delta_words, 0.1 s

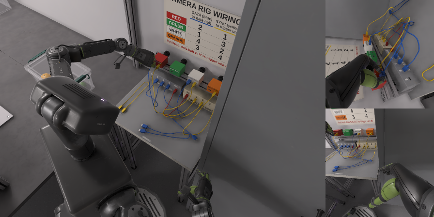R 100 949 312, -44 78 45, 71 0 70, 96, tips 15 -12 123, 21 106 124, 4 106 125, -13 107 122, -28 104 102. L -69 906 953, 36 78 52, -81 -1 58, 2, tips 16 -35 125, 16 -60 126, 7 -45 63, -10 -43 56, -22 -42 51. Base. Camera 1085, -1 81 58, 100 1 0

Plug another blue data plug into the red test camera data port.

R tipaway 0 L right 2 up 1 away 12 tipaway 1 cw 2 close 2t503467485i507533484m500500500r500500500l500500500 B500500500
